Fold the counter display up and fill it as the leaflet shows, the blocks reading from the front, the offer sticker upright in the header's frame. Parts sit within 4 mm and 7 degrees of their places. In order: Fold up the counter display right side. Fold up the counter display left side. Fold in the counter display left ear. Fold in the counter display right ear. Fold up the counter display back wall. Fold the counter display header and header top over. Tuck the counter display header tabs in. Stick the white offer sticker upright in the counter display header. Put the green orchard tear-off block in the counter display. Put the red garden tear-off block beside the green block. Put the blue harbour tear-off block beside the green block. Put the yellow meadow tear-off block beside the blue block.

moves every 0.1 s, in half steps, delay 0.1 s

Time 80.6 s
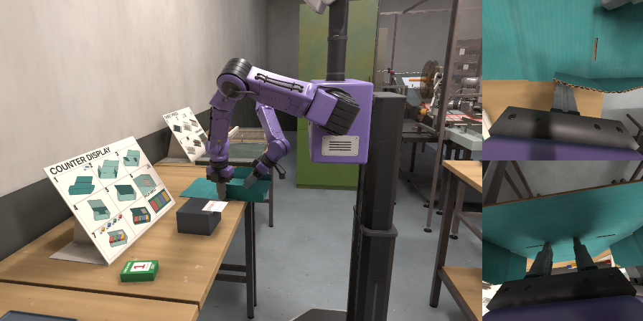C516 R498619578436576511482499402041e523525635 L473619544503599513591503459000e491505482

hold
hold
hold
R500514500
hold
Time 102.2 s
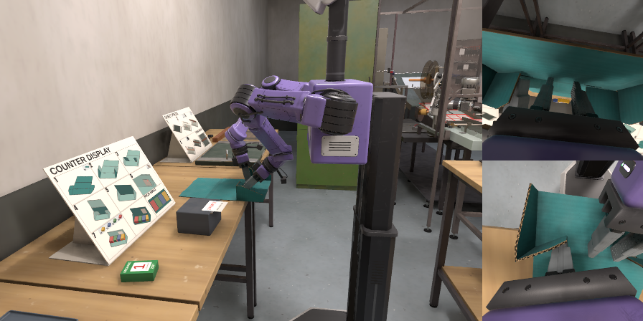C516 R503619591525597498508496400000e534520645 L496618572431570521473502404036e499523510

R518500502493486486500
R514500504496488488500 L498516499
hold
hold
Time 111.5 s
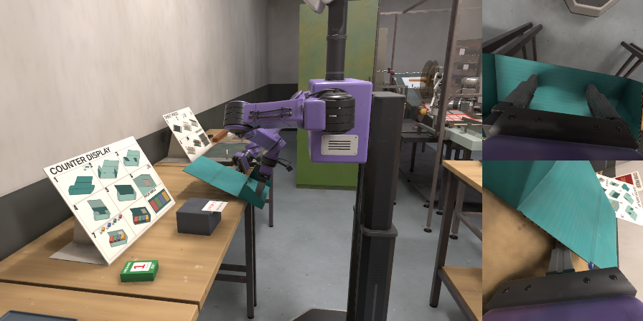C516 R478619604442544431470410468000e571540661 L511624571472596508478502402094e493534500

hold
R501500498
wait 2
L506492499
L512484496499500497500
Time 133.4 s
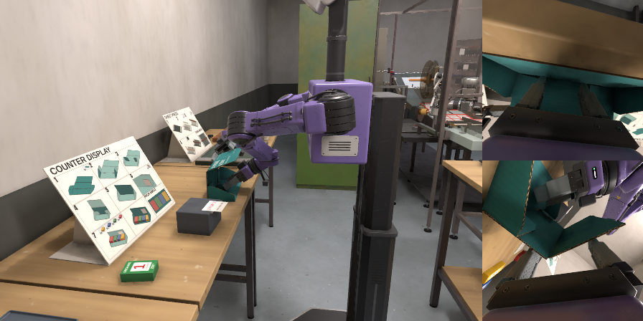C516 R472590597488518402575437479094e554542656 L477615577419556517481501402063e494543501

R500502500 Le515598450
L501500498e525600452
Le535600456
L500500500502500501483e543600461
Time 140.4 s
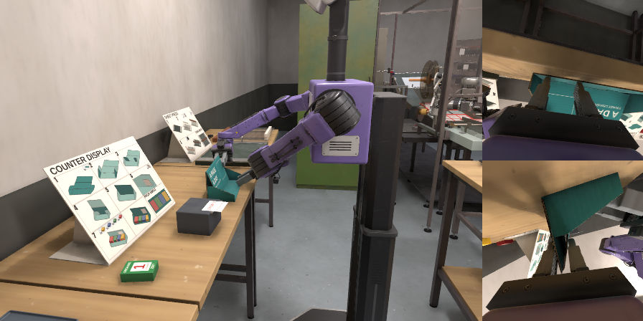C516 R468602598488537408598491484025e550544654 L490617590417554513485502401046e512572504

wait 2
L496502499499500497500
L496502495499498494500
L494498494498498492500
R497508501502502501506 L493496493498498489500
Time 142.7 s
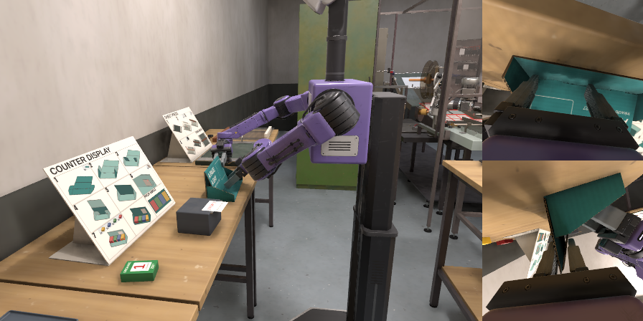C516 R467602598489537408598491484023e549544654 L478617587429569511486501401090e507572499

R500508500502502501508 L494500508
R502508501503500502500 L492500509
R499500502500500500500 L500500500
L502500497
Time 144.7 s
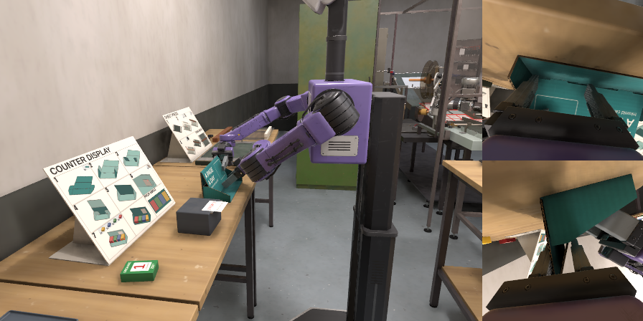C516 R467604593482538409598495479033e551544655 L477617588428568516479501402090e506572496

hold
hold
L497500501
R501500498 L494500501
L492498502
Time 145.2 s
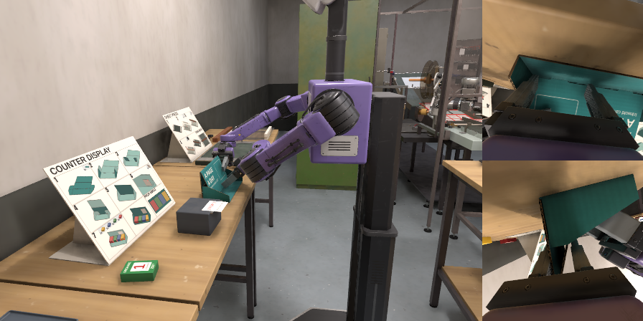C516 R467604592481538410597496477033e552544655 L476617588428568518478502403090e506572496

L489498502
R503502499 L489498502
R504502498 L486498503
L484498502
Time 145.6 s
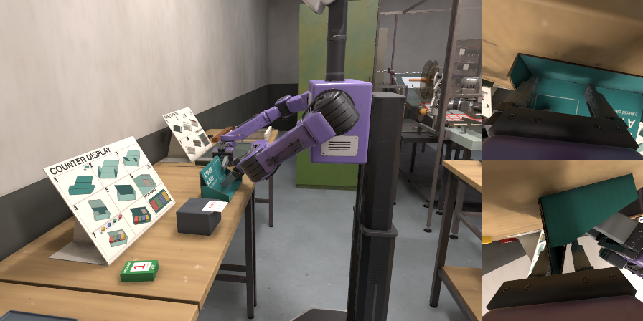C516 R467604592480538410597496477034e552544655 L475617588429568518477502403090e506572496

L482498502
R507504497 L482498502
L482500502
R508506496
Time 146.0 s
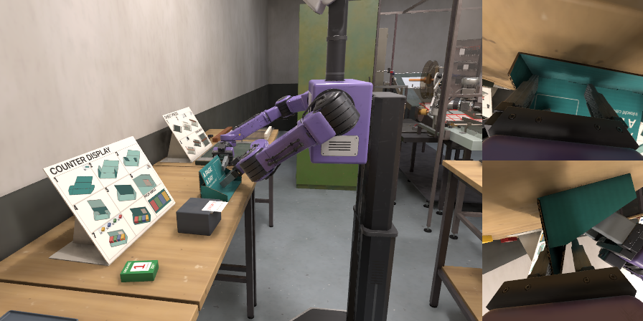C516 R467604592480538410597497477035e552544655 L475616589429568518476501403090e506572496

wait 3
R509508494 L482500502
R512510493 L479500503
L477500502
R513512492 L474500502
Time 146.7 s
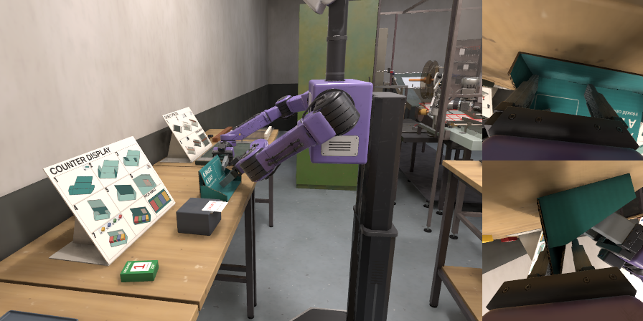C516 R467604593480538410597497477035e552544655 L474616589429568518476501403090e505571496

L472500503
R514514490499498497507 L469500503e506504506
R517516490 L469500503
L466500504
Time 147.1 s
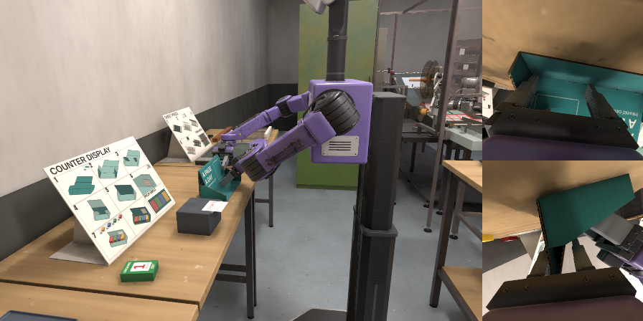C516 R467603593479538410597498476037e552544655 L474616589430569519475501403090e505571496

R519518489 L466500504
R521520487 L463500504
R498502499499498497500 L497502501500500500500
hold
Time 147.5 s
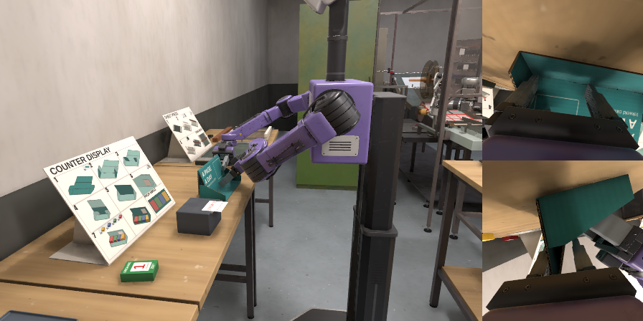C516 R467603593478538410597499476038e553544655 L474616589430569519474501403090e506572496

hold
R501500496
hold
hold
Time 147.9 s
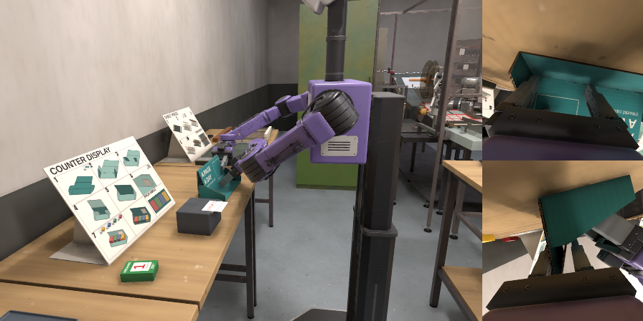C516 R466604593479538410597497476034e552544655 L474616589431569520474501404090e505572495

hold
hold
R501502496499498497500
R499502494499498497505
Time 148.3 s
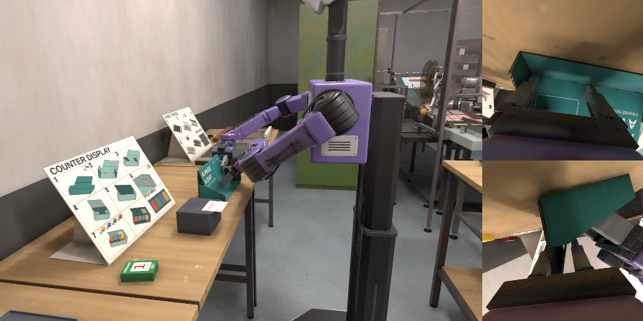C516 R466603593479538410597497476034e552544655 L474616589430569520474502403090e505572495

hold
R498502496499498497490
R499504497498498499495
R499506497500498500492
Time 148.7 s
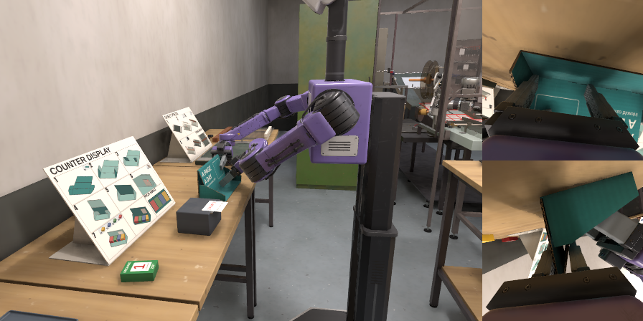C516 R465603593480539410597496477026e551544655 L474616589430569520474502403090e505572495

R497504498500500500500
R497504498
hold
R498506499502502501504
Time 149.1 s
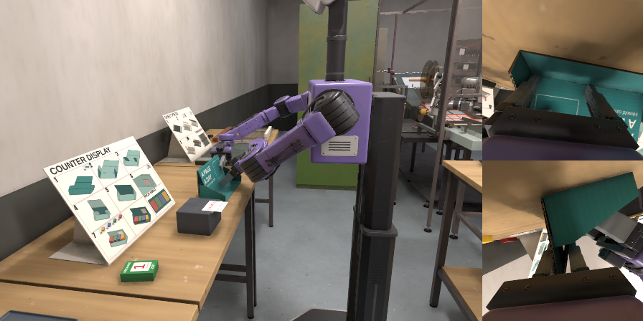C516 R465603593481538409597495478025e550544654 L474616589430569520474502403090e505572495

R498504499
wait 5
R497504498500502500500 L497502501
R496504499499500497500
R494504498499500494500 L494504501
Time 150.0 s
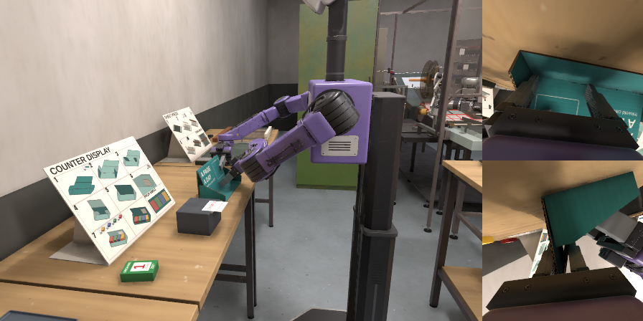C516 R465604593482538409597494478025e550544654 L474616589430569520474502403090e505572495

R493504500500500493500 L494504501
R493504500500502493500 L494504501
R493502500498502492500 L494504501
R494502501498502492500 L493502503
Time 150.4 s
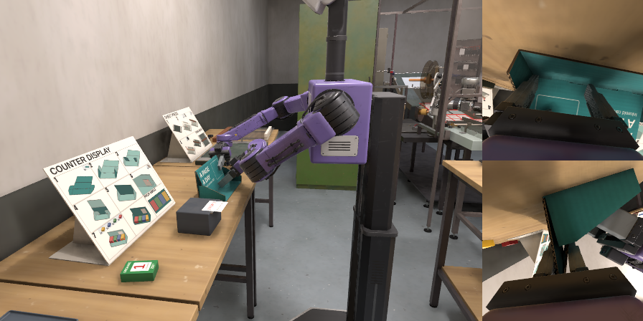C516 R464604593483538409597489478023e548545653 L473617590430569520474502403090e506572496

R494502501498500492500 L494502501
L494502501
R497502501
hold
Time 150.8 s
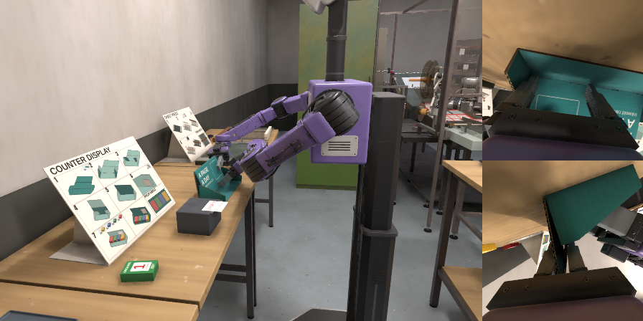C516 R463604593485537409596485478022e547545652 L472617590430569520474502403090e506572496

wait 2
L497506501
L497512501
R500500500 L497520501
L496522499
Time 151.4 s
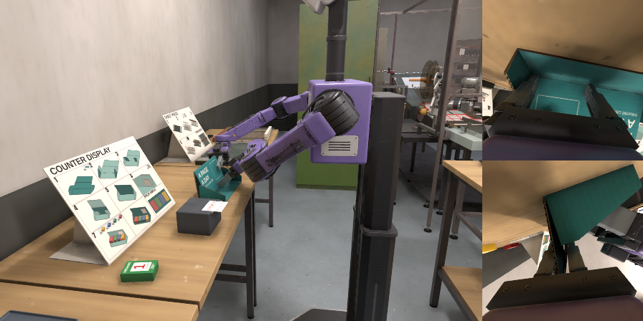C516 R463604593485538409596484478022e546545652 L472617590430569520474502403090e506572496

L496524499
L496526499
L495528497
hold
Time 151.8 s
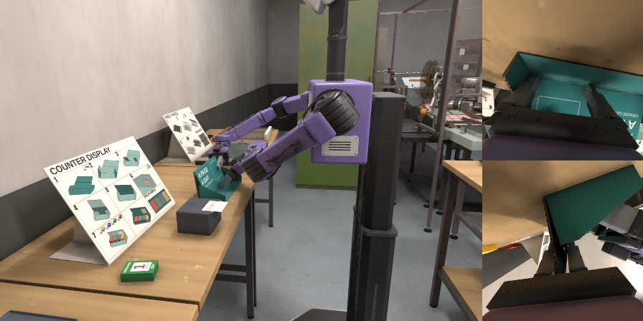C516 R463605594485538409596484478022e546545652 L472618590429568521474502404090e506572496

L494530494
hold
hold
L494532494
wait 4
R501498498501498503514
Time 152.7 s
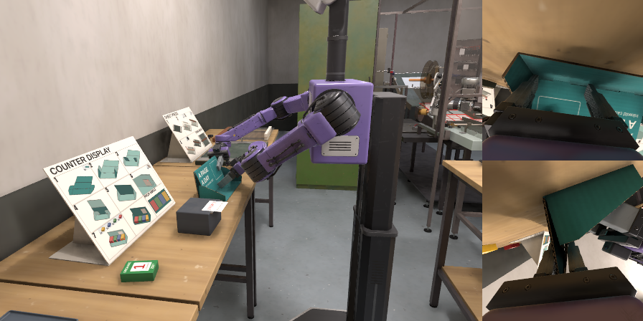C516 R463605593485538409596484477022e546545652 L472618591429567521474502404090e506572496

R504500498501498506507
R504500501502498508500
R503504502501498513500 L493530496
R507504500503496514500 L493532496
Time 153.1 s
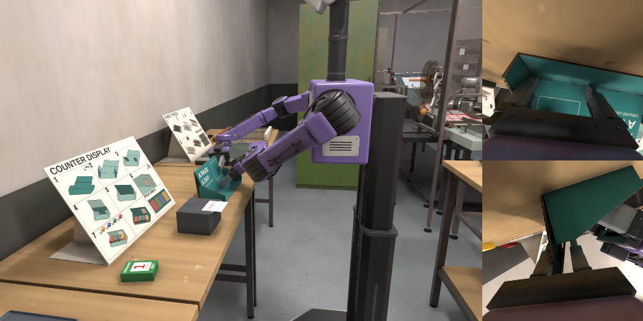C516 R464604593484538409597488478030e547545652 L472618590428567521474502404090e506572496

R510506499503496517500
R513506499503496517500
R516506498503496517500
R518506498503494517500
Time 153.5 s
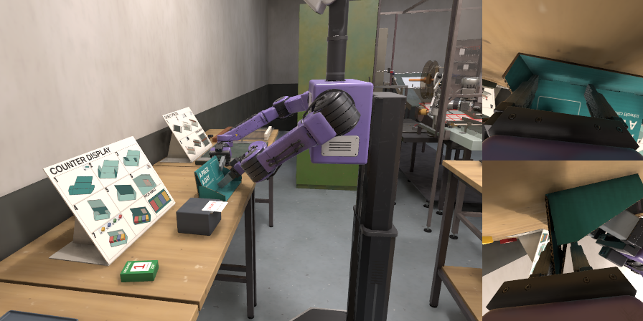C516 R464604593482538409598497479031e548545653 L473618591429567521473502404090e506572496

R519506496502494516500
R517506497503494514500
R516506498
R511506498501496506500
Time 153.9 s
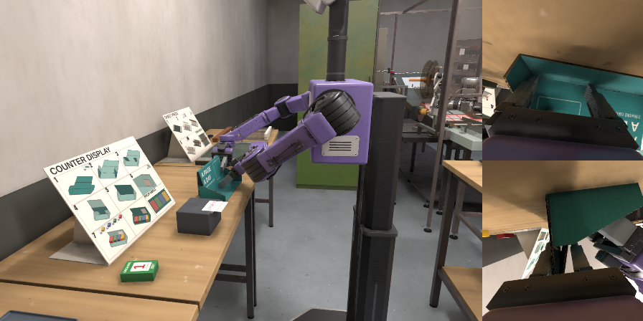C516 R466604593481538410598504481032e551545654 L473618590429567521473502404090e506572496

hold
R507506500
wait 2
L484526494
R506506499498500499492 L480520494
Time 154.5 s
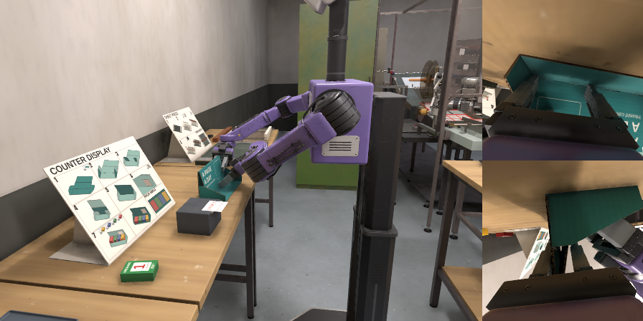C516 R466604592480538410598507481032e551545655 L473618590429567521473502404090e506572496

R506504499498500496500 L476512493
R507506497497502493492 L471506490
R507504497498502492500 L470504492
R506506499498504492490 L466506494
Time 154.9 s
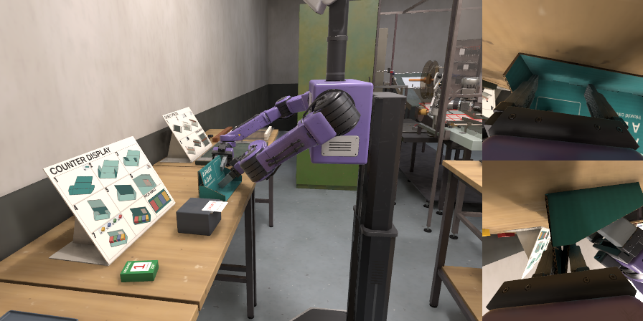C516 R466604593479538410598504479025e551545655 L473618590431569521473502404091e506572496

R504508498499502490500
R507510497499502490490 L468508498
R507510497499502490490 L468508498
R508510496499504490490 L468508498
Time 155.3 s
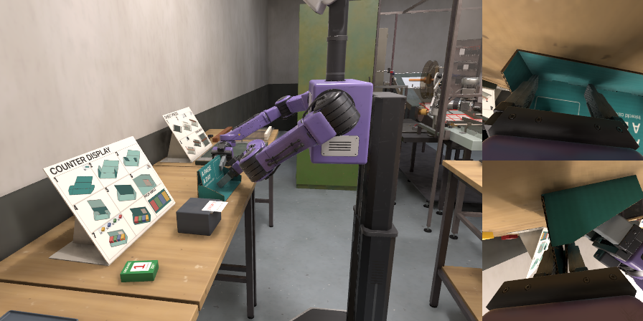C516 R465604593478538410597500476022e551544655 L472617590431569521472502404091e505571495

R508510496499502490500 L468508498
R509510494498502492500 L468508498
R509510494498500492500 L469508496
hold
